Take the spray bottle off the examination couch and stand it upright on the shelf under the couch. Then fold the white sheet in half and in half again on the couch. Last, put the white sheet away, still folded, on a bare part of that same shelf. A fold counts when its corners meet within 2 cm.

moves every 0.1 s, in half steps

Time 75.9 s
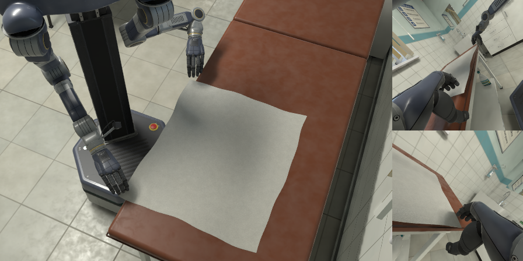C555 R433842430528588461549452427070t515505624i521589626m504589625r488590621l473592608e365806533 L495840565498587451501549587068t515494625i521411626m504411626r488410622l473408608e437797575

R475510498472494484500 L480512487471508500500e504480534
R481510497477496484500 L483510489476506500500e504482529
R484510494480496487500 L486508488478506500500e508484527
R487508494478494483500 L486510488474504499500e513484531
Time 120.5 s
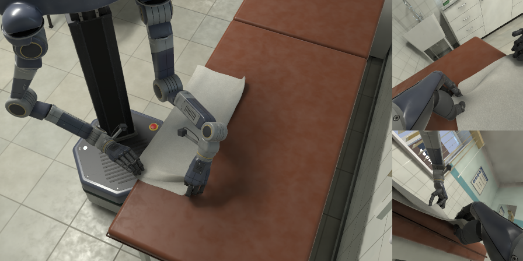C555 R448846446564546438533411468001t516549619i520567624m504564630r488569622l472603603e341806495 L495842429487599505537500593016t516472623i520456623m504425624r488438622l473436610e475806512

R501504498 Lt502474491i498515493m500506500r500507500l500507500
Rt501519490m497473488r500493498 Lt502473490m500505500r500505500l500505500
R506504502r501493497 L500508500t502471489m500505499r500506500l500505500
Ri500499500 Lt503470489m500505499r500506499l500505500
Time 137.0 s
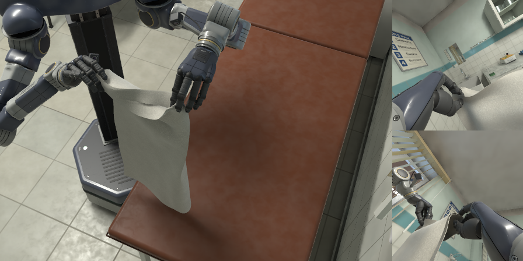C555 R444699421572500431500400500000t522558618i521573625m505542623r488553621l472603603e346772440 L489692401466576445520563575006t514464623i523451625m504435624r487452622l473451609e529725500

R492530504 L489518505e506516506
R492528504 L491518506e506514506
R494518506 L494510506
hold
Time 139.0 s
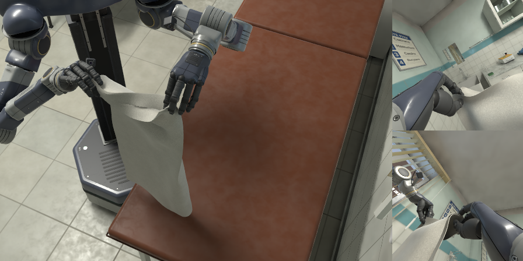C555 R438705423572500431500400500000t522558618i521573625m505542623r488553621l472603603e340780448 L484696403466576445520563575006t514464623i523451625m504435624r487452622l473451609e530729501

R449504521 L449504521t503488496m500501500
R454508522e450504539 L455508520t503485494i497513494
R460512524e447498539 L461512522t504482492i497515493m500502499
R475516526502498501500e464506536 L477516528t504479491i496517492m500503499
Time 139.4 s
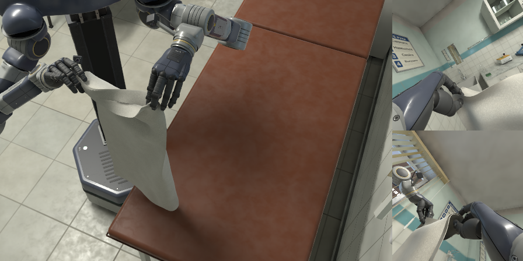C555 R427707429572500431500400500000t522558618i521573625m505542623r488553621l472603603e328782458 L473698408466576445521563575005t513463622i521451625m504436623r487452622l473451609e531729503

R492522530 L492522533503500499500t505476489i497519491m500504499
R506524533502498504500 L506524533504500498500t506473488i498521490
R515524532502496504500 L516524530504502498500i497520490
R519524529 L519524529504502498500e514516526
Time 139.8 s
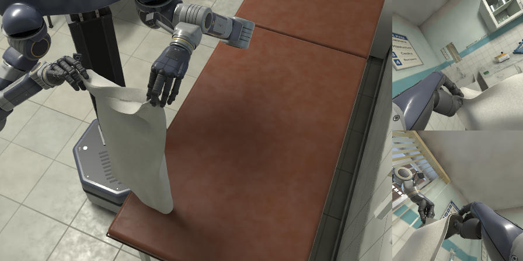C555 R429712435574502432502400499000t522557618i521573625m505542623r488553621l472603603e328785462 L475703414467578446521562576004t513463623i521451625m504438623r487451622l473451609e534732507

R519526529502496501500 L519524529504502498500t505476489i498518491
R519526532503496502500 L519524532506502499500t504484494i498514494m501499500
R521524533502496504500 L522524532506500499500t503491497i499511496m500498501
R526526532502494504500e522524517 L526526532507500497500t503489496i498512495m500499500
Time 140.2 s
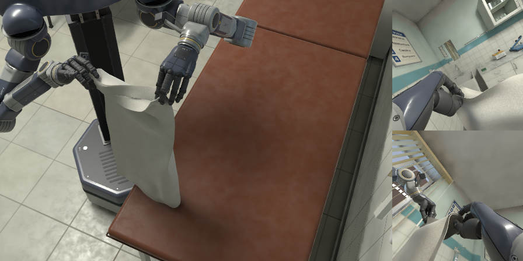C555 R434718441575504434503400497000t522557618i521573625m505542623r488553621l472603603e333791464 L479709421467580449522559578005t513464623i523451625m504437624r487451622l473451609e537737513

R529530532502494504500e525528520 L529528532507502497500t503490497i497510496
R531530533502494504500e524524514 L531528533507502497500t503486495i498512495
R531528533504494505500e523520508 L531528533508502496500t504488496i499511495
R529526532504492505500e521516512 L529526532508502496500t503486495i497511495
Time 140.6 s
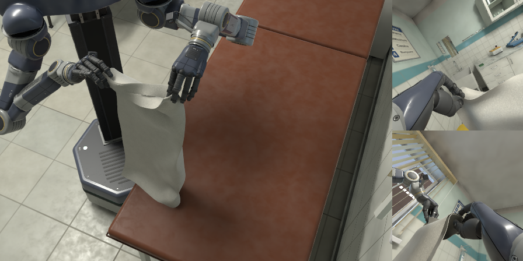C555 R441725448578508438506400496000t522557618i521573625m505542623r488553621l472603603e339797468 L486716428469583454524554581005t514464623i524453625m504436624r487452622l473451609e539742520

R526526530503494502500e518514512 L528524531507502497500t503487496i495509496
R521522526503494502500e516512508 L524520526507500497500t503489496m500499500
R519518522502494504500e513510506 L520518521507500497500t505487496i499512495m500501500
R517518521502496504500i500497500e513508506 L518516520t505488496i500512495m500501500
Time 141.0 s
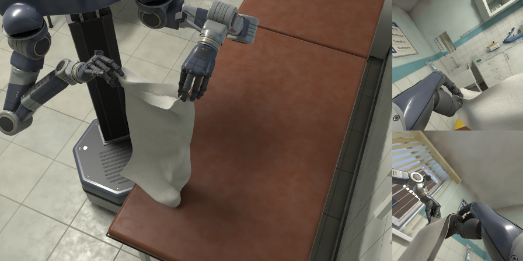C555 R447730453580511442509401494000t522557618i521573625m505542623r488553621l472603603e343800470 L492721433470586458526549583005t512464623i519451625m504435624r487452622l473451609e540745525

R515516520e510506507 L517514518504502498500t505490497i501511496m501500500
R510510514502498501500e505504503 L510508514
Re500502500 Lt504488496i498511495
Lt503489497i497509496
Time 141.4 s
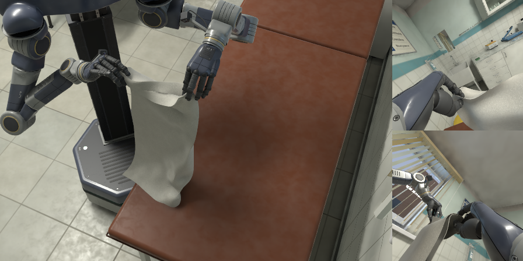C555 R449732456581512443510401493000t522557619i521573625m505542623r488553621l472603603e345801471 L495723436470587460527548584005t513464623i522452625m505436624r487452622l473451609e540747528

hold
hold
hold
hold
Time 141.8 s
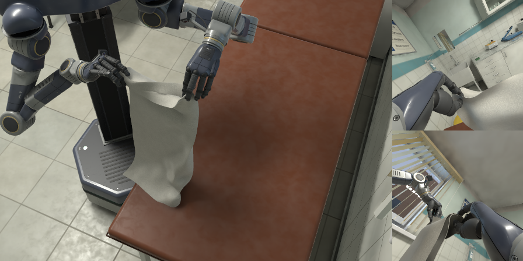C555 R449732456581512443510401493000t522557619i521573625m505542623r488553621l472603603e345801471 L495723436470587460527548584005t512463623i521451625m505435624r487452622l473451609e540747528

hold
hold
hold
hold
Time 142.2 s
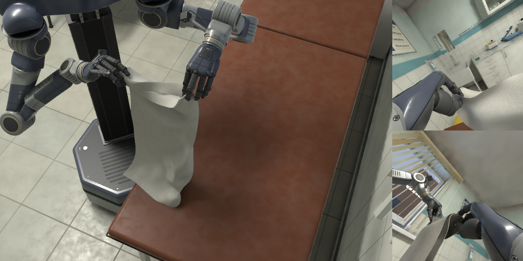C555 R449732456581512443510401493000t522557619i521573625m505542623r488553621l472603603e345801471 L495723436470587460527548584005t512463623i521451625m505435624r487452622l473451609e540747528

hold
hold
hold
hold
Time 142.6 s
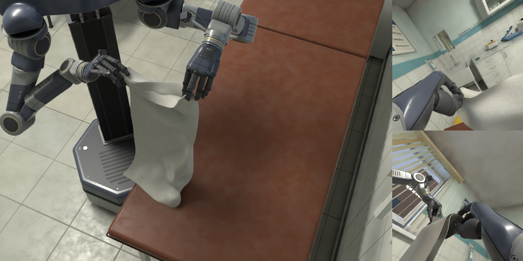C555 R449732456581512443510401493000t522557619i521573625m505542623r488553621l472603603e345801471 L495723436470587460527548584005t512463623i521451625m505435624r487452622l473451609e540747528

hold
hold
hold
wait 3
R503506521499498502500 L507506526503500499500
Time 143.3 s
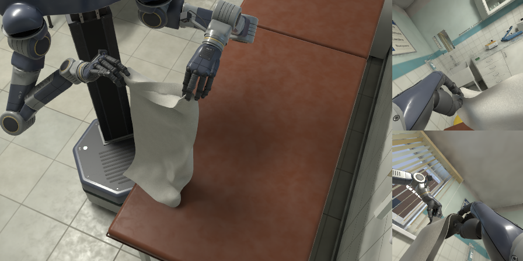C555 R449733456581513443510401493000t522557619i521573625m505542623r488553621l472603603e345801471 L495723436470587460527547584005t512463623i521451625m505435624r487452622l473451609e540747528

R511512541501496503500 L515512549505500496500
R515512549502494504500 L519512558507500497500t504489496i499512495
R515514549502494504500 L519512558507502497500t504485494i498514494m500502499e501510542
R515516546502494504500e522514515 L518514556507502497500t504482493i497515493m500503499e501512544
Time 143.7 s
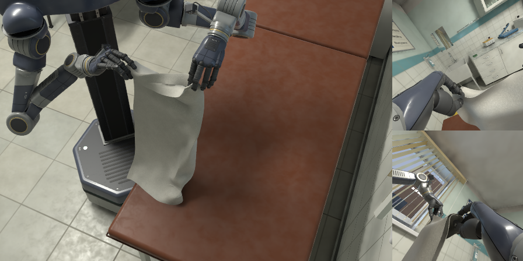C555 R453736467583515447513401492000t522557619i521573625m505542623r488553621l472603603e349803473 L500727449472589464528543586004t514463623i525452625m505436623r487452622l473451609e540749536

R513514545502494504500e525516517 L518516556507502497500t504479491i495516492e498514542
R512514547502494504500 L517514557507502497500t504477489i494517492m500503499
R514514548503494502500 L517512557507502497500t505474487i495519490m500503499
R514516548502494504500 L518514556507502497500i496520490
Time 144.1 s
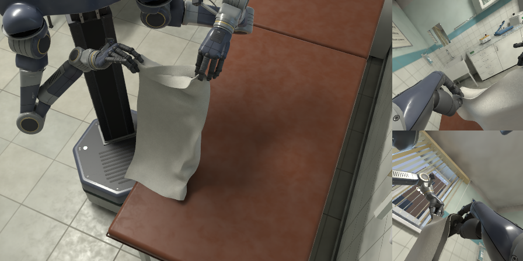C555 R457739477585519451516402491000t522557619i521573625m505543623r488553621l472603603e354806477 L504730461473591469530539587003t512462622i522451625m505437623r487451622l473451609e540753546

R515520546502494504500 L516518554508500496500
R515526546504494505500 L516526554509500497500t506475488
R514534551503492507500 L516534554509502497500
R516542552503490507500 L517542553511504495500e484524538
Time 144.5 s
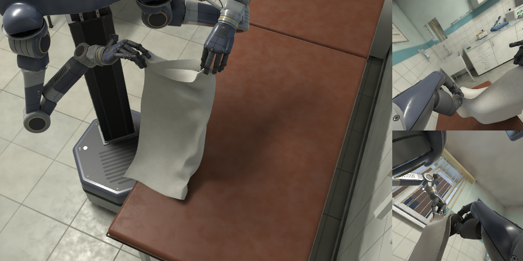C555 R461746488586523456521403490000t522557619i521573625m505543623r488553621l472603603e358807479 L509737473476594475531532589003t512462622i522451625m505437623r487451622l473451609e537758554

R517548550503490507500 L520546549513502495500e484520542
R517550550503490507500 L518548548512502496500
R515550549503490507500e514496486 L515550549512502496500
R515550549504490508500e518498488 L515548549512502493500
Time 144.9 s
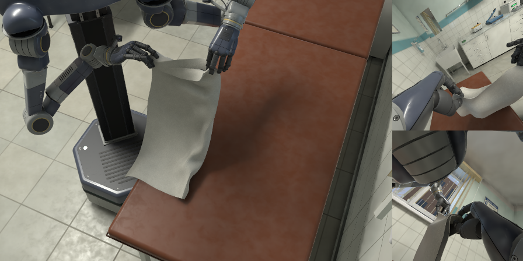C555 R466758499588529463527404489000t522557619i521573625m505543623r488553621l472603603e360807476 L513749485479596484533523592003t512462622i522451625m505437623r487451622l473451609e533765562

R515546546503492507500e514500500 L516546547511502495500
R512538539501492506500e514500500 L512538539509502497500
R509530533502494504500m500499500e516500494 L510530531508502496500
R508528527502494504500 L509526526508502496500
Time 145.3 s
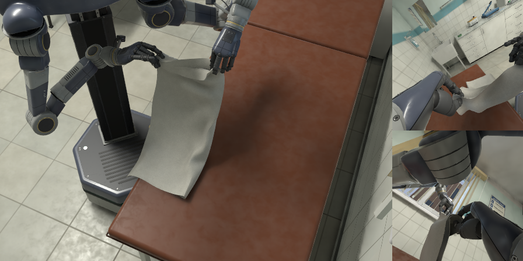C555 R469766507589532468531405489000t522556619i521573625m504543624r488553621l472603603e363807476 L517757493481598490535516592003t512461622i522451625m505437623r487451622l473451609e528770568

R506524523502494504500 L508522524507502497500
R502514516 L503512517
R497504508
hold
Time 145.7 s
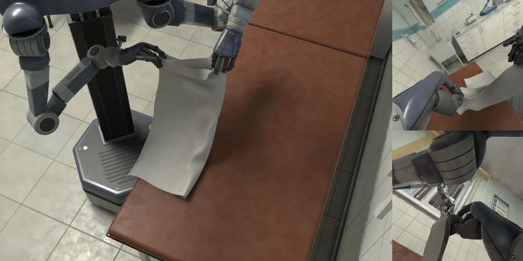C555 R470769510589534470532406489000t522556619i521573625m504543624r488553621l472603603e364807476 L518760496482598492535514592003t512461622i522451625m505437623r487451622l473451609e526772570

hold
hold
hold
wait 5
R489518505 L488520499503500499500
